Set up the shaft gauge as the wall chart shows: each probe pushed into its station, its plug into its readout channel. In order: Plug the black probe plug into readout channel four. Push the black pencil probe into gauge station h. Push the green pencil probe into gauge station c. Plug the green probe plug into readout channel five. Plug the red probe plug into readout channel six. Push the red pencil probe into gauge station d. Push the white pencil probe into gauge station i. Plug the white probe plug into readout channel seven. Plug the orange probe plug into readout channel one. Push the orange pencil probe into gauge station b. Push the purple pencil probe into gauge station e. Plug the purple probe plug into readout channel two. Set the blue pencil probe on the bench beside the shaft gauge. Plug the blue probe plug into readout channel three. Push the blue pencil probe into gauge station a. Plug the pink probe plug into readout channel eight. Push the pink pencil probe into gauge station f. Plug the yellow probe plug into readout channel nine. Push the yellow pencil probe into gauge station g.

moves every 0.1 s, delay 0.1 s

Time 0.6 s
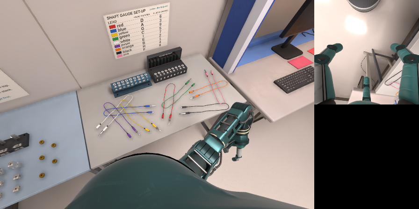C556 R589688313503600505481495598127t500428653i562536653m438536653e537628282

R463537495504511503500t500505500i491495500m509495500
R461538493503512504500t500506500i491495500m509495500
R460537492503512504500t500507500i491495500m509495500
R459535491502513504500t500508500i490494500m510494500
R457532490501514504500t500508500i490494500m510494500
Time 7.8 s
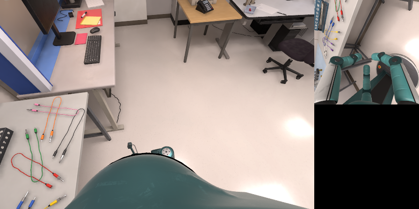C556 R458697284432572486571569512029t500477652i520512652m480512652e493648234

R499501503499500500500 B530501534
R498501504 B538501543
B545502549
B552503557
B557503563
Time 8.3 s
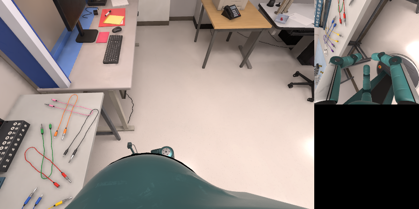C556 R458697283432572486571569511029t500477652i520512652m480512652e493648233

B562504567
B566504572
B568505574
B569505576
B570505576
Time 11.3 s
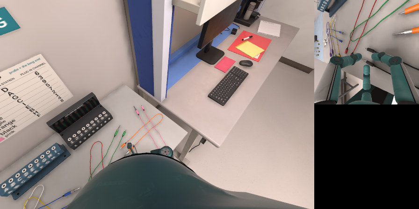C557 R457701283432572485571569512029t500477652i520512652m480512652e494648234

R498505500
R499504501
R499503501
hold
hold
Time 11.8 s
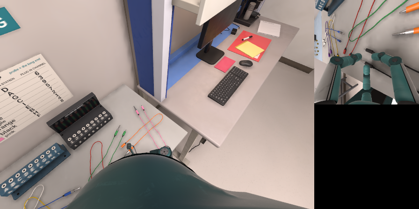C556 R457702284432572485571569512029t500477652i520512652m480512652e495648235

hold
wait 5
R495507502500495502500
R491513505500490505500
R489514507500489505500
R489514506500490504500
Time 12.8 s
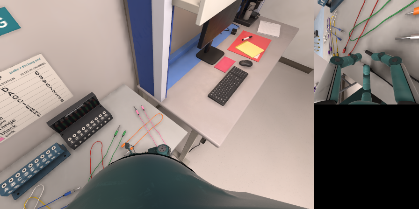C556 R453707285431568477566573520029t500477652i520512652m480512652e497648245

R492514502500492504500
R496513499500494504500
R499510498
R500508499
R497505498500500500500
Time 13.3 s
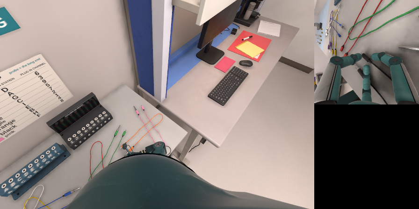C556 R451712285429564471559577525028t500477652i519511652m481511652e498648255

R494504496
R491504494i502501501
R491503494i503502502m496502502
R493503495
Rm494503503
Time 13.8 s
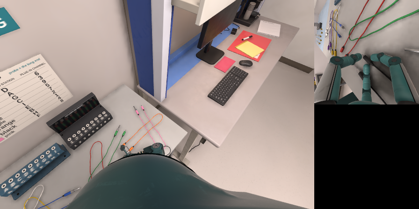C556 R448713284429565471559576526025t500477652i517510651m483510651e497648253

Ri505503503
Rm493504503
Ri506503503m492504503
Ri507504503m492505504
Rm491505504
Ri508504503
Ri508505503m490506504
hold
Rt500502500i502501502m497502503
Rt500508500i495497501m504497501
Rt500511501i491495501m508495501
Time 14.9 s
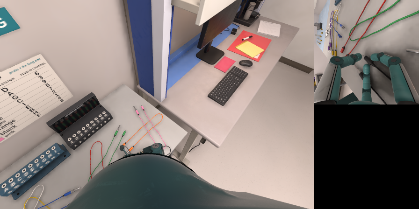C556 R448713284429564471559576526024t500479652i518510652m483510652e497648253

Rt500501500i497499499m503498499
Rt500504497i493496496m507496496
Rt500508495i487493492m513493492
Rt500512494i484491490m516491490
Rt500508496
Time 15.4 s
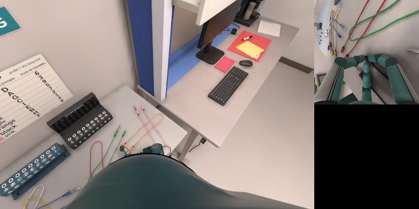C556 R448713283429564471559576525008t500491649i512507651m488507651e497648253

Rt500503498
hold
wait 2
R500496500
R500492500
R500488500
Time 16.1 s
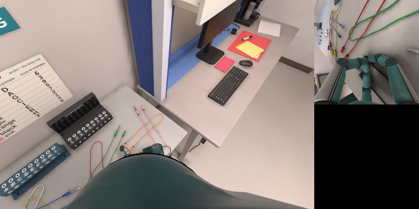C557 R448712283430565471559576525004t500496646i512507651m489507651e497648252

R500486500
R500483500
R500481500
R499482500500501500500
R499486500
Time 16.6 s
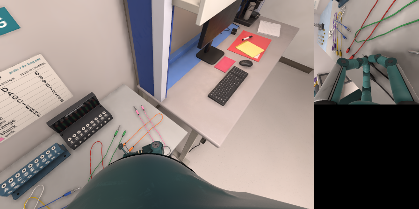C556 R448703283430565471560576525004t500496646i512507651m489507651e497648246

R499491499
R500494500
hold
hold
hold
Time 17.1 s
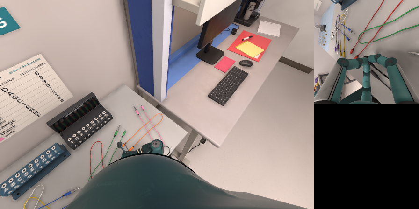C556 R447700283430565471560576525004t500496646i512507651m489507651e497648244

R500492501
R500482502500501500500
R500473505
R500467509500502501500
R501463513500502502500
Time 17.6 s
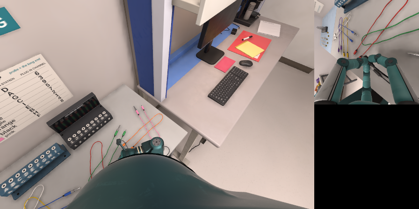C556 R447689286429565473560576524004t500496646i512507651m489507651e497648242

R502461517500502503500
R503461519500502504500
R504461519500502505500
R505461518501502505500
R506461517501502505500
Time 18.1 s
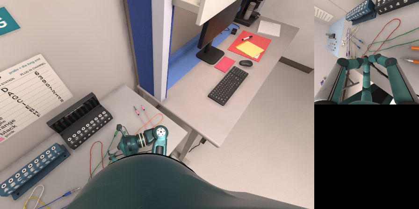C557 R449667295424560476556580522004t500496646i512507651m489507651e497648247

R507460515501501505500
R509460515501500505500
R510460514501500504500
R511460513501500504500
R512460511501499504500
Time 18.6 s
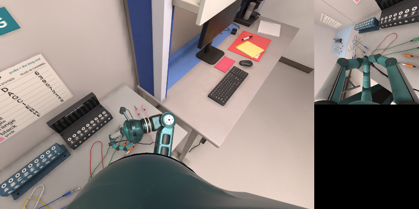C557 R454645303419555478550583524004t500496646i512507651m489507651e499647258

R513460511502499504500
R513460511502499504500
R514461511501500504500
R515461511500500503500
R515461511501499503500
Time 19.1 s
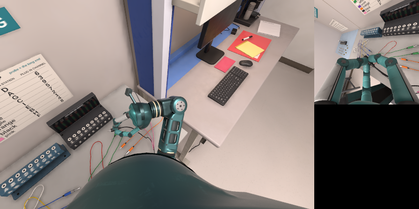C556 R462623309416550479544586526004t500496646i512507651m489507651e504643271

R515461510501499504500
R516461510501500504500
R516461510501500503500
R516461510501500503500
R516460509500499504500
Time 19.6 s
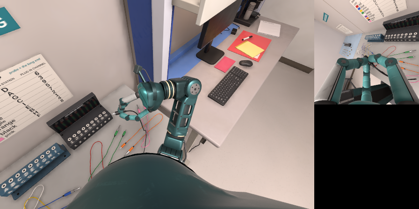C556 R470601315413545479539588528004t500496646i512507651m489507651e511635286

R516460508500499504500
R515461508501500503500
R515461508501500503500
R515460507501500503500
R515459506501500503500
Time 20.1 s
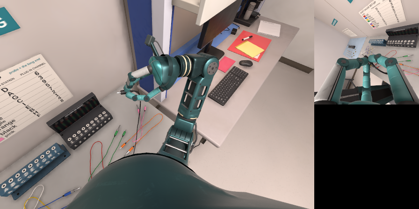C557 R479579319411540479534589530004t500496646i512507651m489507651e520623299

R515459505501500503500
R515459505501500504500
R515460505501500503500
R515460505501500503500
R515459504501500503500
